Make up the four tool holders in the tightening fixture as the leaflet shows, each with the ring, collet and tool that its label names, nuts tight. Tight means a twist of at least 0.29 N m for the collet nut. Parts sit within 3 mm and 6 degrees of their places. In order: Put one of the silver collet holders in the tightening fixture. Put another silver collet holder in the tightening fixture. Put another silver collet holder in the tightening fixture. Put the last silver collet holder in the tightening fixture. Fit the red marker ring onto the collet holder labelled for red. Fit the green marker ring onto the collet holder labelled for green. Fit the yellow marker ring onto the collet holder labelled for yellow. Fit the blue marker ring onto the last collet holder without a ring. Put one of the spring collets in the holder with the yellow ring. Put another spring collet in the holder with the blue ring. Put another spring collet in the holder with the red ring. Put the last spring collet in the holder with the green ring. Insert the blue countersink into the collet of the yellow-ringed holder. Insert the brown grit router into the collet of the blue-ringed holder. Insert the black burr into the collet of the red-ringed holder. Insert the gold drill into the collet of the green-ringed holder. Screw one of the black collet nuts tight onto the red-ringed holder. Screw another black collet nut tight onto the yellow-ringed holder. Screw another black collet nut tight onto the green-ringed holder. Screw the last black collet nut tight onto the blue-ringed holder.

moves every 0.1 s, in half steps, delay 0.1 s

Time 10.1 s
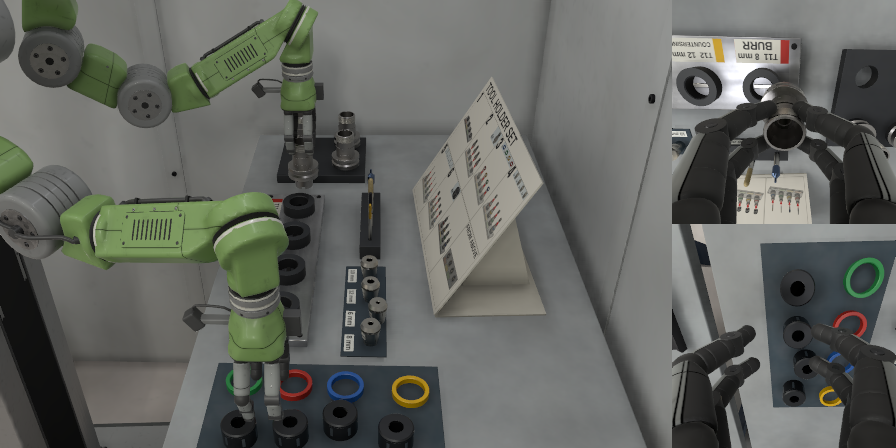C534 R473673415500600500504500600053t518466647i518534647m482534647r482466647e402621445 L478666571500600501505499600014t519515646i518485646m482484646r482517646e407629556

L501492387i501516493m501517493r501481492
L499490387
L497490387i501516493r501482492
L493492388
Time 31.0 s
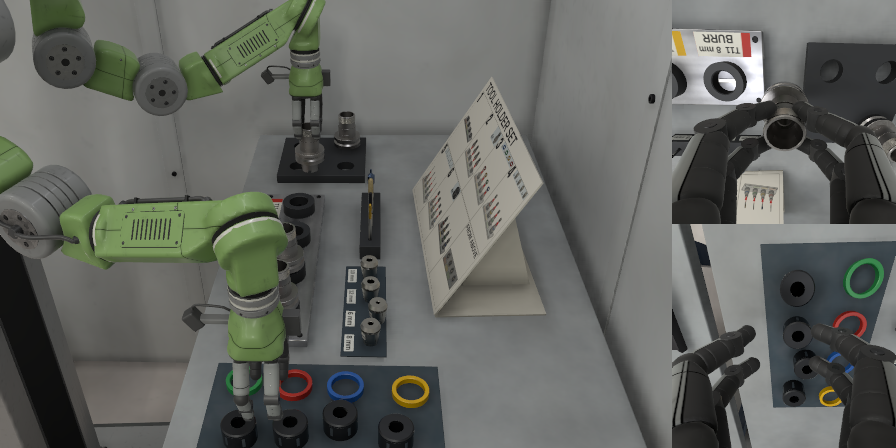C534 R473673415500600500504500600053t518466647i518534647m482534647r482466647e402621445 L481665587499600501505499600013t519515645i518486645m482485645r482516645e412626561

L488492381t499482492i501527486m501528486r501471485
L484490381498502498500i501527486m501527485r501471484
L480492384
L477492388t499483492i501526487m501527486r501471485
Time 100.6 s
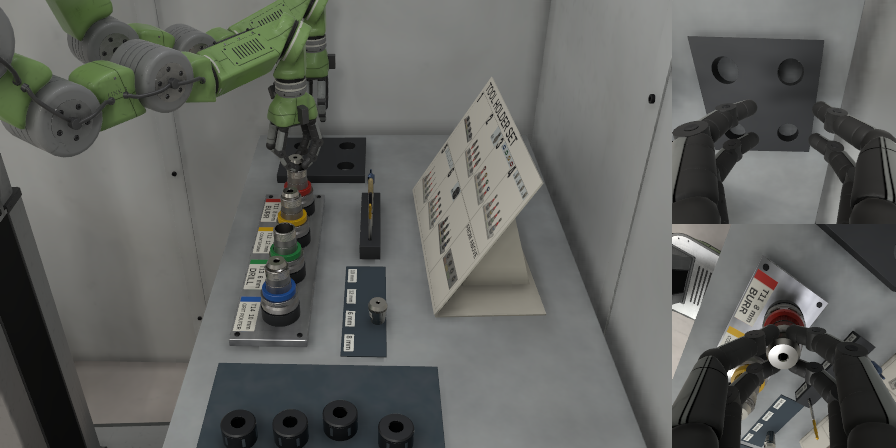C534 R475670566500600500585500552006t519488646i518510645m482511645r482489645e427599505 L483673634500600500505500600052t518534647i518466647m482466646r482535647e424619585

Rt500498500i500503500m500502500r500498500
Rt500497499i500504500m500503500r500497500
Rt500493500i500508501m500508501r500492501
Rt500491501i500513502m500513502r500487502
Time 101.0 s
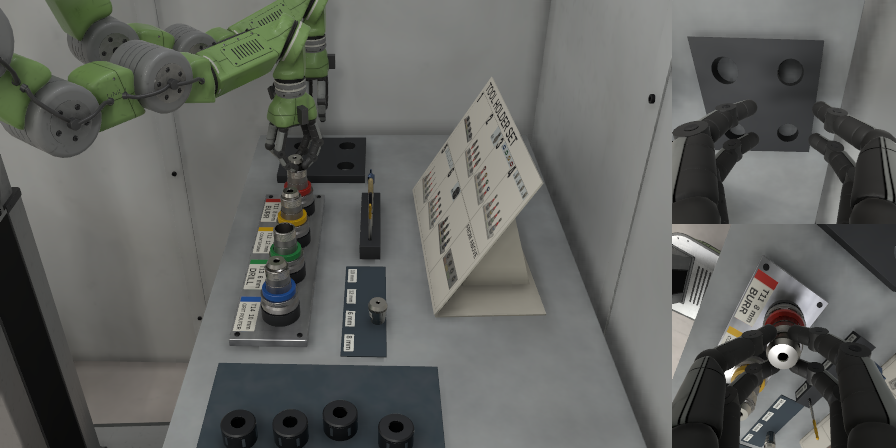C534 R475670566500600500585500553011t519486646i518512644m482512644r482488644e427600505 L484673634500600500505500600052t518534647i518466647m482466646r482535647e424619585

Ri500513502m500515502r500485502
Ri500506501m500511502r500487502
R496492499t499499500m500502501r500497501
R497476496i500499500m500497500r500502500
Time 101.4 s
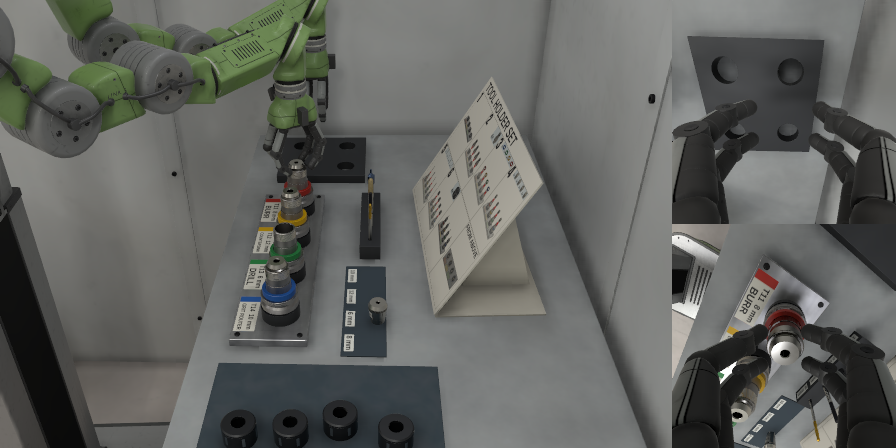C534 R475670565500600500585500552031t519478647i518524646m482527647r482473647e427600505 L484673634500600500505500600052t518534647i518466647m482466646r482535647e424619585

R503464490
R519464473502496500500i500499500m500498500
R536476451500490500500
R553492426500486500500e524514467 Le502496502
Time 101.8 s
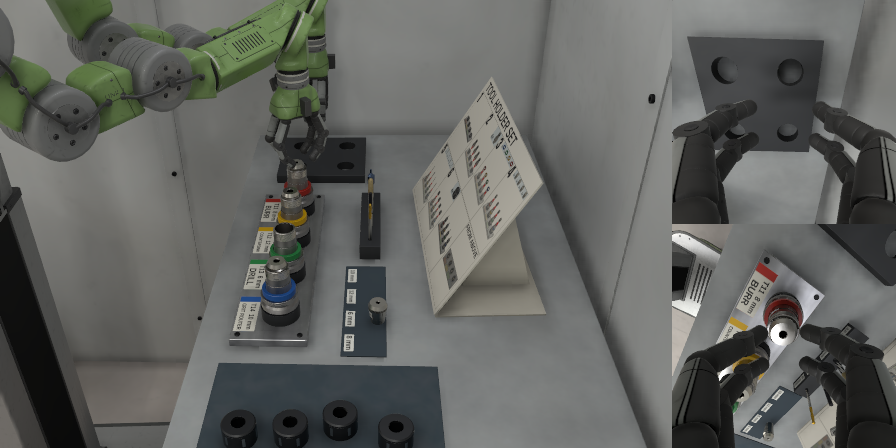C534 R478665562500600501584500554030t518478647i518523646m482523646r482476646e427598503 L483673634500600500505500600052t518534647i518466647m482466646r482535647e424619585

R563504411500484500500e527522458
R565516400500482500500e526524454 Le502496502
R563520397500482500500e526524452 Le502494502
R558522393498482498500t500499500
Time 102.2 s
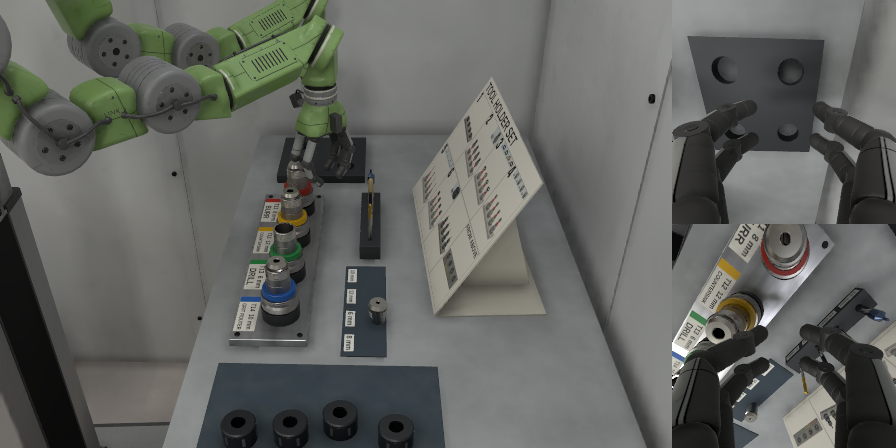C534 R491666544500600501577500564030t518478647i518523646m482523647r482476646e432602494 L484673634500600500505500600052t518534647i518466647m482466646r482535647e424619585

R552522390498482498500
R548522389500480498500
R543522387500480500500
R539524384500482500500
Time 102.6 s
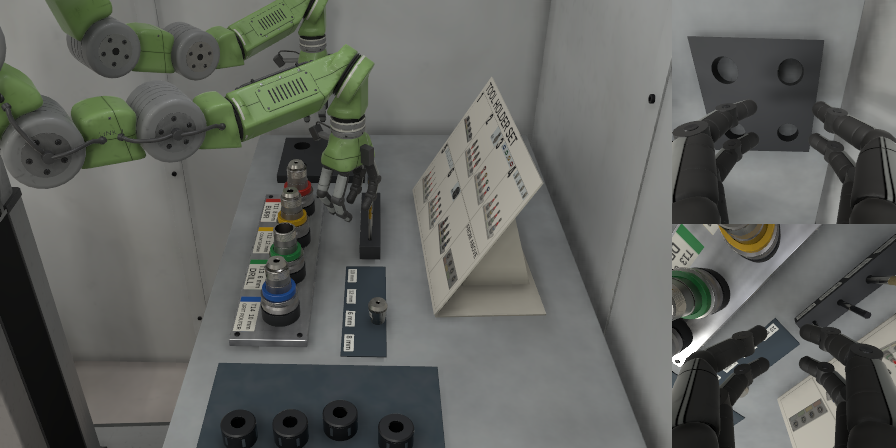C534 R503671521500600501567499574030t518477647i518523646m482523647r482476646e435608483 L484673634500600500505500600052t518534647i518466647m482466646r482535647e424618585

R533524383500482498500
R527530381498482498500
R521534388498482500500
R516540397498484500500
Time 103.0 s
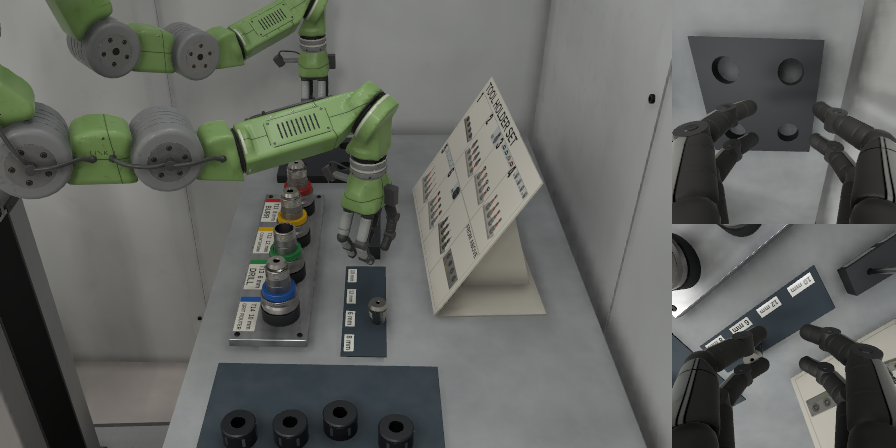C534 R510677496500600501556500583030t518477647i518523646m482523647r482476646e437613472 L484673634500600500505500600052t518534647i518466647m482466646r482535647e424618585

R511544418500488498500t500501500m500499500r500501500
R505544447500494498500
R501534474
R499518490
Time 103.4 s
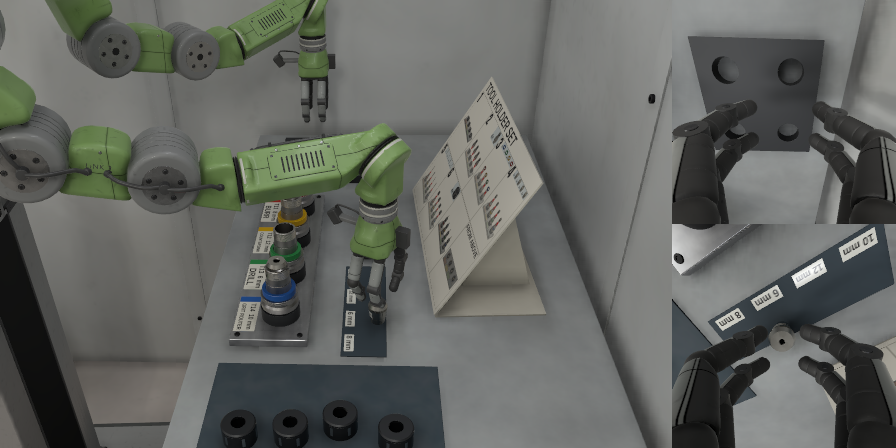C534 R513687481500600501550500587030t518478647i518523646m482522647r482477646e437617464 L484673634500600500505500600052t518534647i518466647m482466646r482535647e424618585

hold
R498498498500498500500
hold
hold
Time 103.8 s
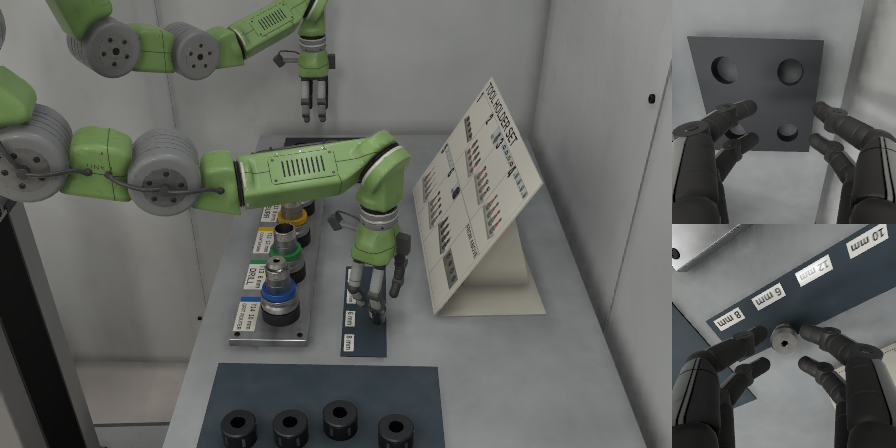C534 R513688481500600500549500587029t518478647i518523646m482522647r482477646e437618464 L484673634500600500505500600052t518534647i518466647m482466646r482535647e424618585

R498510498
R498520498
R496526501
R498524500t500503500i500498500m500497500r500502500
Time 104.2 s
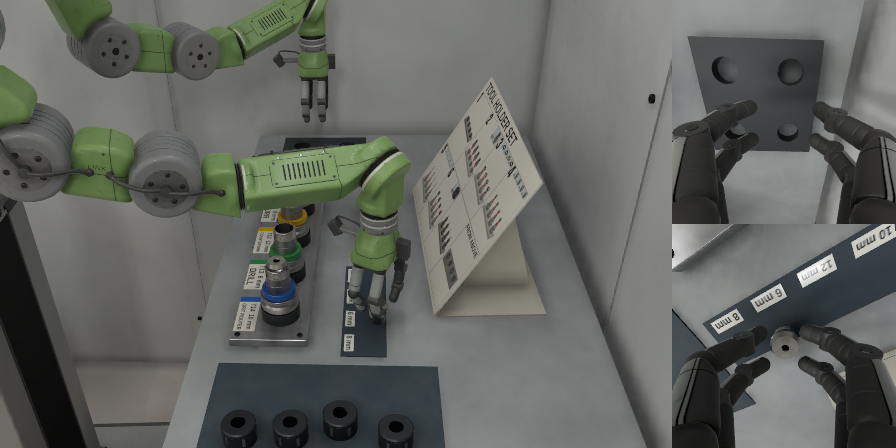C534 R513692481499600500549500587029t518478647i518523646m482522647r482477646e438619464 L484673634500600500505500600052t518534647i518466647m482466646r482535647e424618585

R498516498t500508500i500492500m500492500r500507500
R498508498500500498500t500511500i500489500m500489500r500511500
Rt500505500i500490500m500495500r500510500
Rt500505500i500495500m500495500r500504500
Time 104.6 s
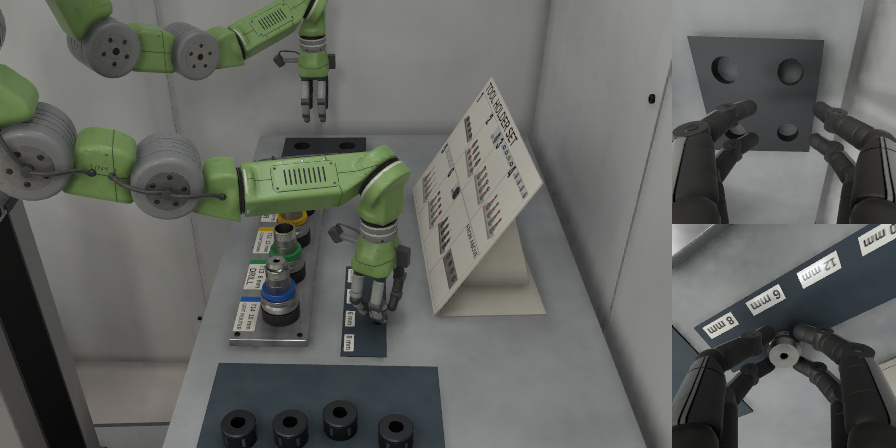C534 R513694481500600500549500587013t518486647i518515647m482514647r482485646e438619464 L484673634500600500505500600052t518534647i518466647m482466646r482535647e424618585

Rt500502500i500499500
Rt500505498i500495498m500493498r500504498
Rr500505498
Rt500505498i500494498m500494497r500506498
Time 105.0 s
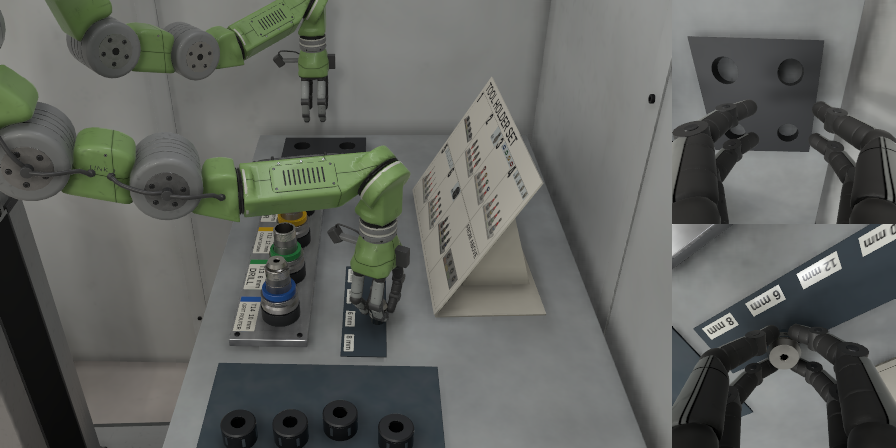C534 R513695481500600500549500587007t518489646i518512646m482511646r482488646e438619464 L484673634500600500505500600052t518534647i518466647m482466646r482535647e424618585

Rm500495498
hold
hold
R496478499
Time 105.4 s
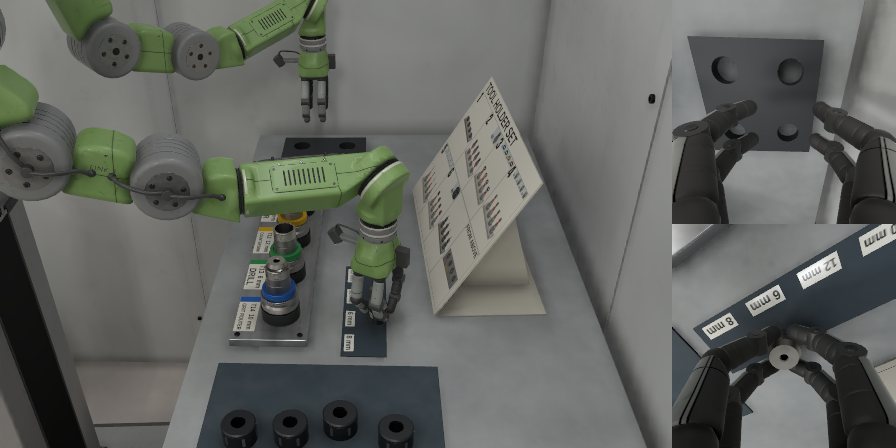C534 R513695481500600500549500587005t518490646i518511646m482510646r482489646e438619464 L484673634500600500505500600052t518534647i518466647m482466646r482535647e424618585

R494454501
R489426506
R477408511i500495498m500494498r500505498e486482504
R463400525t500504499i500494498m500493498r500506498e477486507
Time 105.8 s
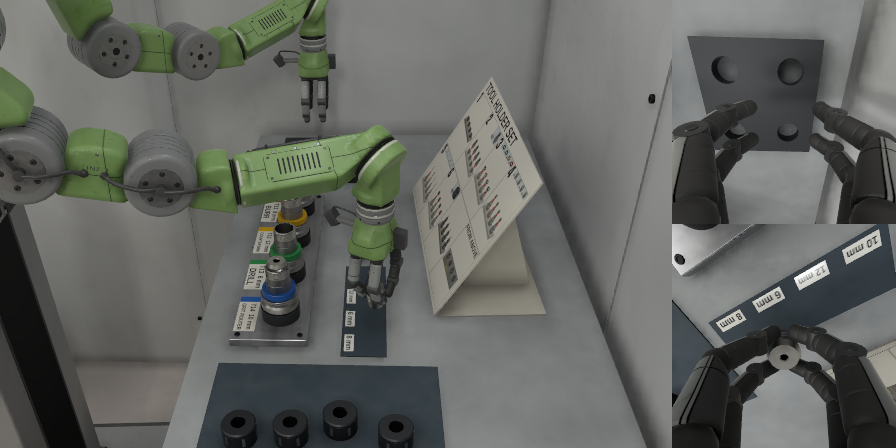C534 R511684482501600500549499587005t518490646i518511646m482510646r482489646e436618464 L484673634500600500505500600052t518534647i518466647m482466646r482535647e424618585

R444406538t500505498i500493497m500493497e467484512 Le502506502
R428426548e457482514 Le504512501
R415444558t500504498
R408460565i500494498
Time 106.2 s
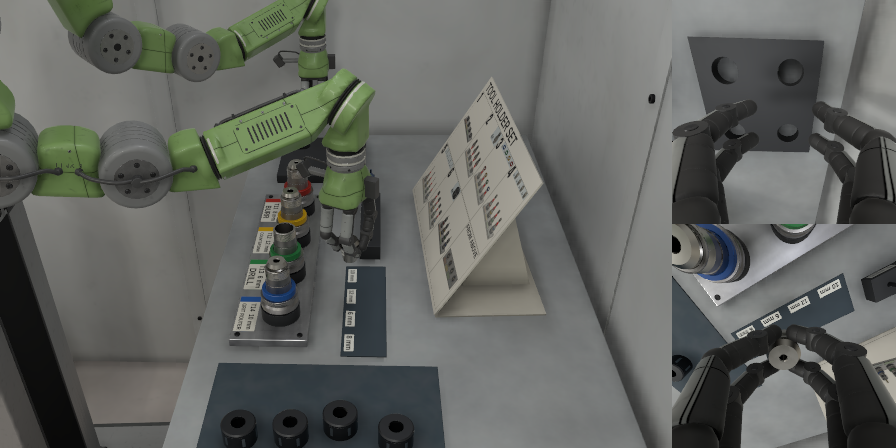C534 R499666491501600500549499587003t519491646i518510646m482509646r482489646e427615466 L484673634500600500505500600052t518534647i518466647m482466646r482535647e424619585

R404472567
R408482565
R415492560
R433506545
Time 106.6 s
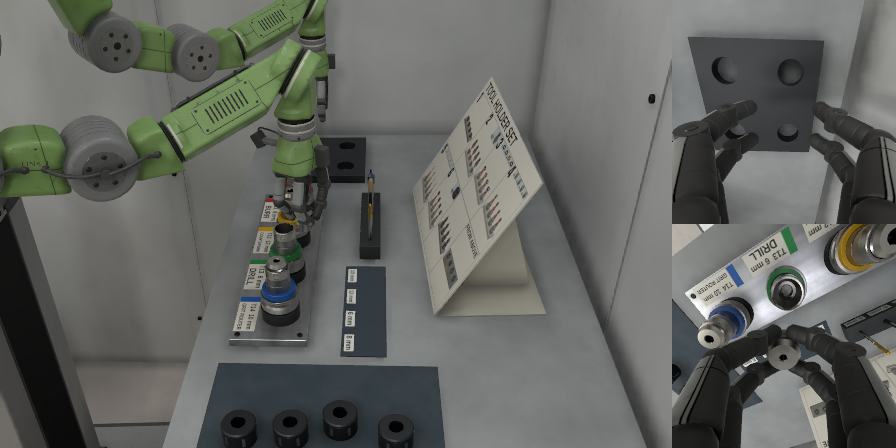C534 R480661505502600500549499587003t519491646i518510646m482509646r482489646e414614468 L483673634500600500505500600052t518534647i518466647m482466646r482535647e424619585

R455516528
R480514513
R492504503
hold
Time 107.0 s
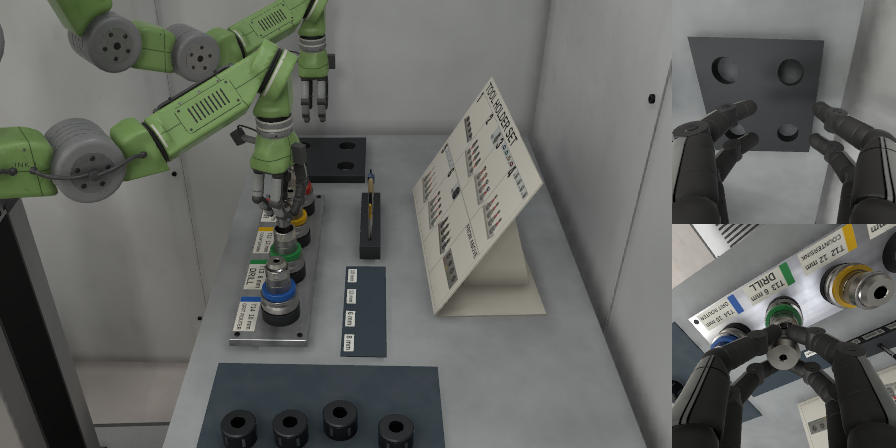C534 R473663510501600500549500587003t519491646i518510646m482509646r482489646e409615468 L484673634500600500505500600052t518534647i518466647m482466646r482535647e424619585

hold
R498512498
R498524498
R498532498
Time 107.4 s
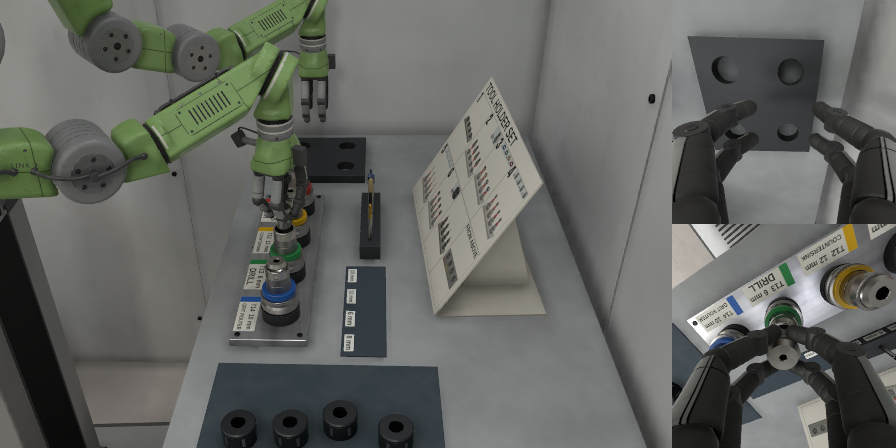C534 R473665510500600500549500587003t519491646i518510646m482509646r482489646e409615468 L484673634500600500505500600052t518534647i518466647m482466646r482535647e424619585

R498530498t500503499i500496498m500495498r500505498
R498520498t500501499i500498499m500498499r500502499
R498506498t500499500i500501500m500501500r500499500
Rt500499500i500502500m500502500r500498500
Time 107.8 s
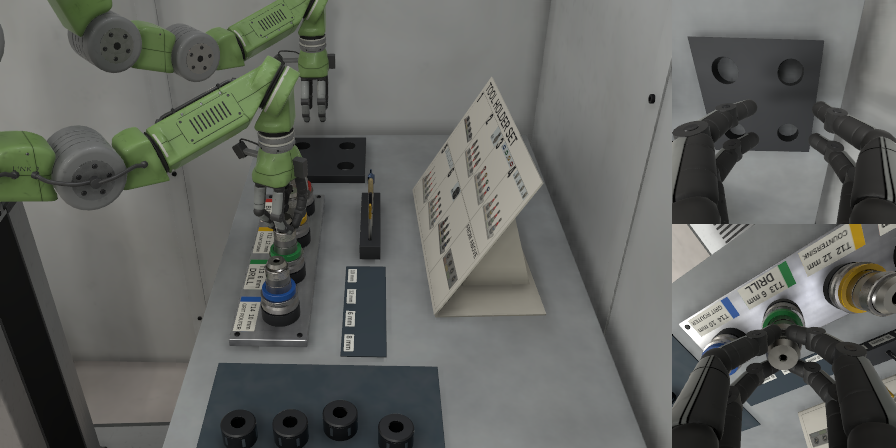C534 R473670511500600500549500587003t519490646i518510645m482509645r482489645e409618468 L483673634500600500505500600052t518534647i518466647m482466646r482535647e424619585

Rt500498500i500503500m500503500r500497500
Rt500498500i500504501r500497501
Rt499493500i500508501m500508501r500493501
R496504497t499488501i500514502m500514502r500486502
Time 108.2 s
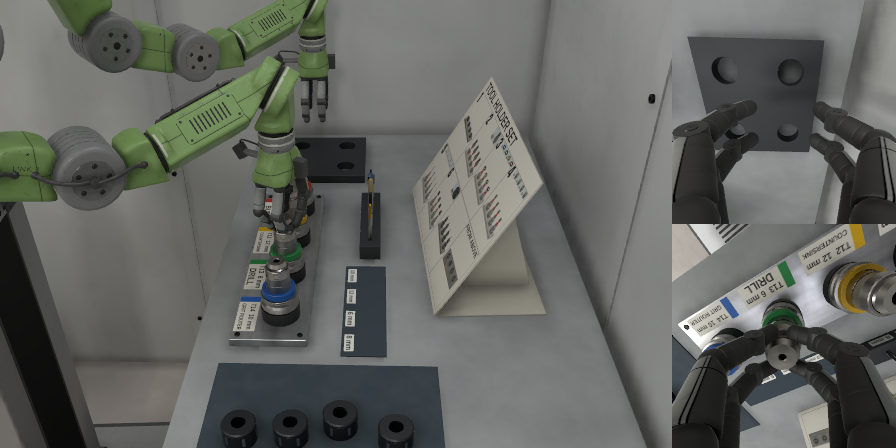C534 R473670511501600500549500587009t519486646i518512645m482512645r482487645e409618468 L484673634500600500505500600052t518534647i518466647m482466646r482535647e424619585

Ri500516502m500516502r500484502
Rt500495500i500508501m500509501r500483502
R497498496t500498500i500502500m500503500r500492501 L499496494
R498480498t500494500i500504500m500505500r500495500 L507496479500496500500
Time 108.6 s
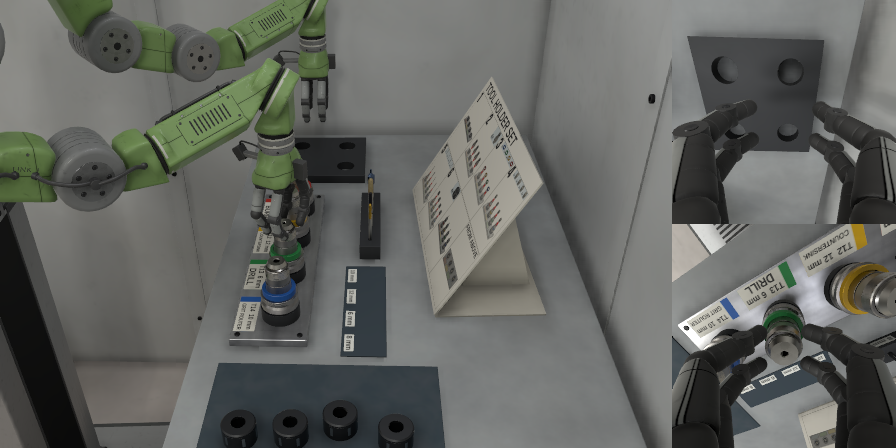C534 R472671511500600500549500587032t518477647i518525647m482525647r482472647e408618468 L484673634500600500505500600052t518534647i518466647m482466646r482535647e424619585

R499466492t500489500i500509500m500509500r500494500 L517494461500490500500
R504462473500496500500r500495500 L530490435500482500500
R513468446500492500500 L541488414500478500500
R519480415500488502500 L551486398500474500500
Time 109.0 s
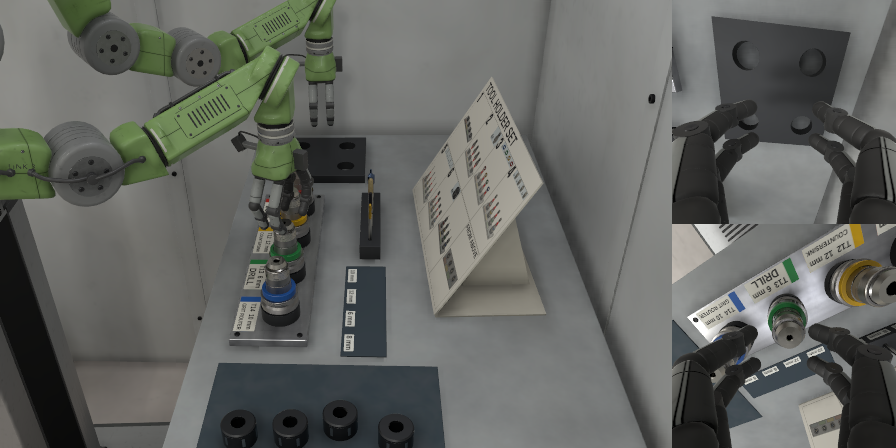C534 R473664507501600500548500588050t518467647i518532647m482533647r482467647e408616467 L489672624500600500496500600052t518534647i518466647m482466646r482535647e425620581

R522494392500486502500e498510470 L556484392500472500500t500497500i500504500m500503501r500496500
R521504382500484500500e495520466 L558484387500470500500t500491500i500509500m500508501r500491500e529494458
R518508381498484498500 L558484387500470500500t500488500i500512500m500511501r500487500
R514510379498484498500 L556484390500470498500t500497500i500505499m500505499r500494499
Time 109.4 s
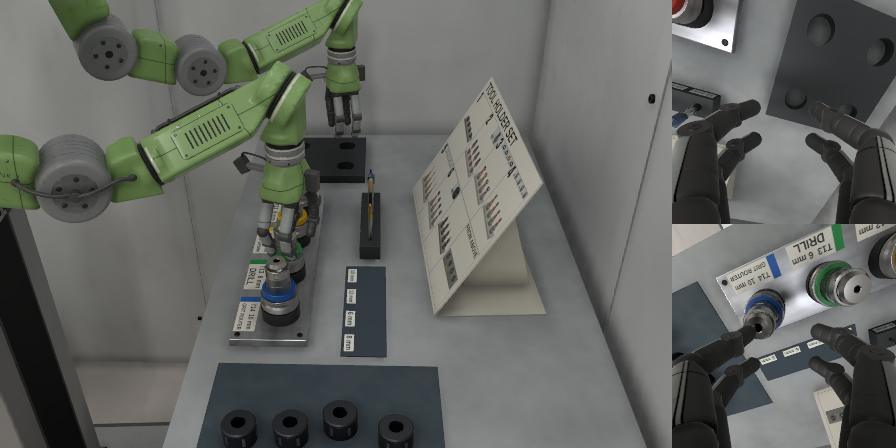C534 R478663485500600501538499593052t518466647i518534647m482534647r482466647e407618461 L501669601499600501475499597041t518529647i518472647m482471647r482529647e430621572

R506514376498484500500 L554488392498472498500t500487496i500519494m500519494r500481494
R502512377498484500500 L553492398498474498500t500497500i500503500m500504500r500497500
R498512377498482500500 L546500409498476498500t500491498i500512497m500512497r500488497
R494514378498482500500 L531512433500482498500t500503502i500494503m500495503r500505503
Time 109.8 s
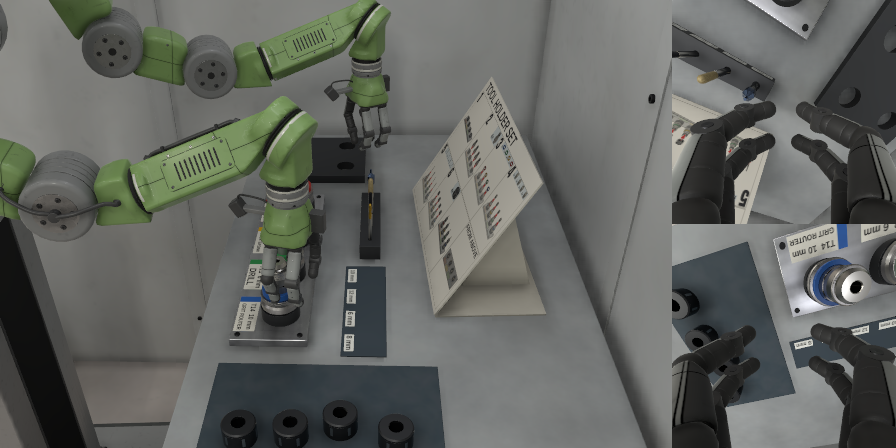C534 R480666459500600501527499596052t518466647i518534647m482534647r482466647e405621454 L513668579500600500456500590020t518519645i518483645m482483645r482517645e438618564

R488512377498484498500e499524476 L517518461500490500500t500502501e509500489
R482512377498484498500 L506514483m500494502
R476512382498484500500 Lr500503500
R475512390498484500500 L498498500500500498500i500499500
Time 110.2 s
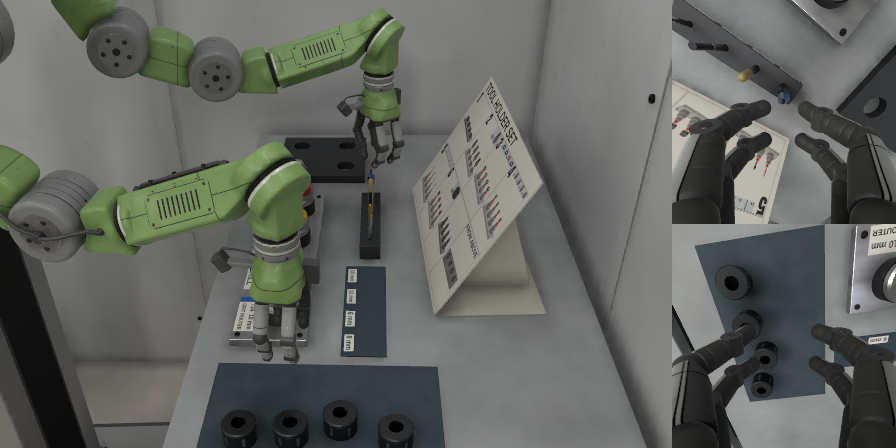C534 R477669430500600501513499599052t518466647i518534647m482534647r482466647e404625447 L517671572499600500450499587025t518520646i518479647m482479647r482520647e441618560

R475514404498486500500
R480518428496490501500
R486518455496494499500
R493510481
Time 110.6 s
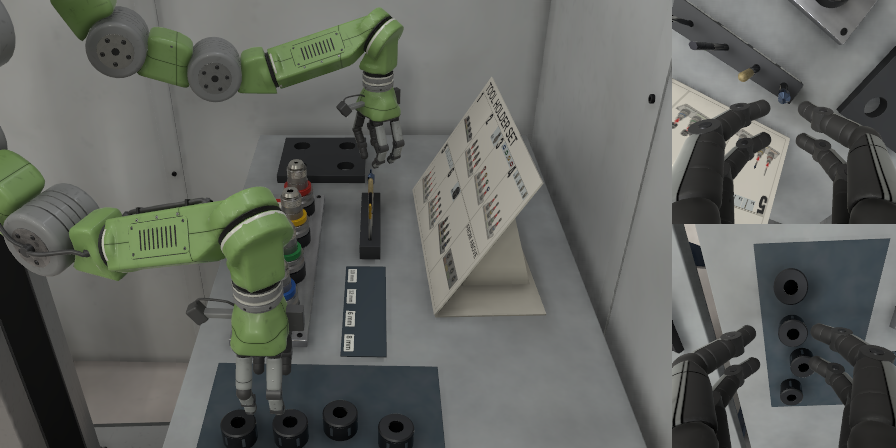C534 R473673415500600501505499600052t518466647i518534647m482534647r482466647e404627444 L517671572500600500450500586026t518521646i518479647m482479647r482521646e441618560

R497502494
L496498503
R498500502500500500500
hold
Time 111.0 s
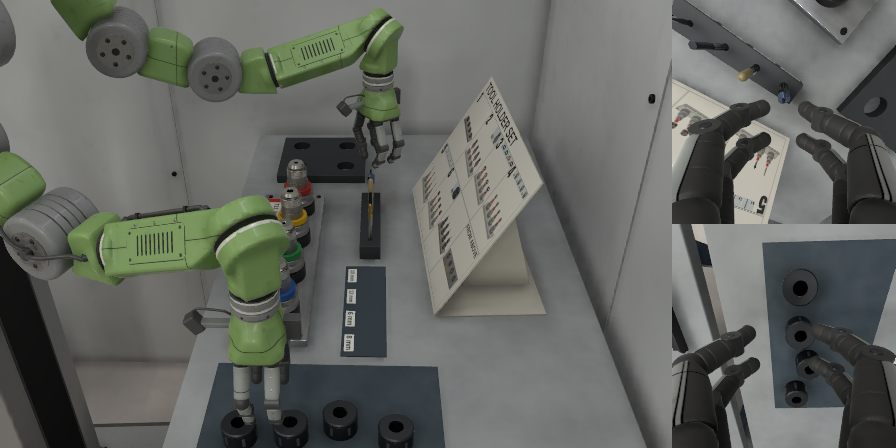C534 R473673414500600500505500600052t518466647i518534647m482534647r482466647e404628444 L517671572500600500450500587026t518521646i518479647m482479647r482521646e441618560

hold
hold
R498500502 L496498501
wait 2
L498502500
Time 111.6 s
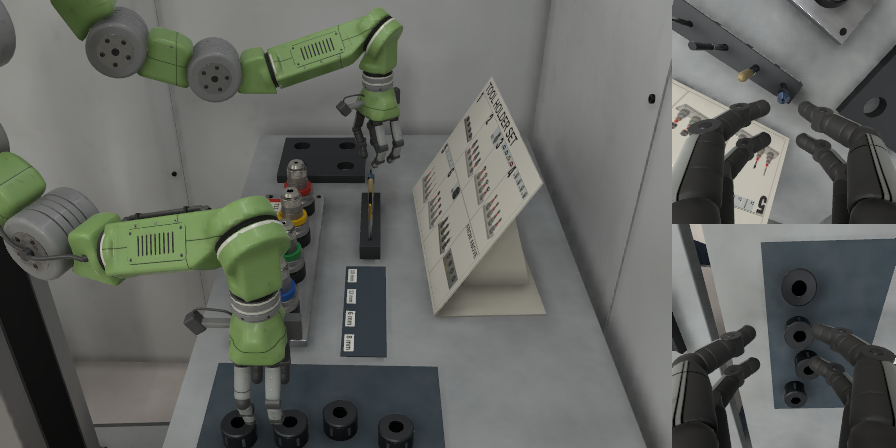C534 R473674414500600500505500600052t518466647i518534647m482534647r482466647e404628444 L517671572500600500450500587026t518521646i518479647m482479647r482521646e441618560

L498514500
L498528500
L500538500
L500542500t500498500i500503500m500503500r500498500
